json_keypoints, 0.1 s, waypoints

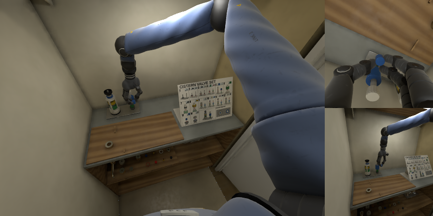R 804 53 994, 4 7 -100, -44 90 5, 10, tips 0 -17 176, 15 20 179, -15 11 176. Camera 138 -19 1542, 70 -14 -70, -19 -98 0
{"arm": {"points": [800.1, 44.6, 1113.8, 811.1, 39.0, 993.5, 797.8, 66.4, 994.8], "thumb": [0.0, -17.0, 175.8], "index": [15.2, 20.3, 178.5], "middle": [-15.2, 11.5, 176.1]}}

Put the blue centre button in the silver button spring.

{"arm": {"points": [809.2, 67.9, 1136.6, 817.1, 66.7, 1016.4, 809.1, 85.1, 1017.4], "thumb": [0.0, -12.2, 173.7], "index": [15.2, 10.3, 175.3], "middle": [-15.2, 11.3, 176.1]}}
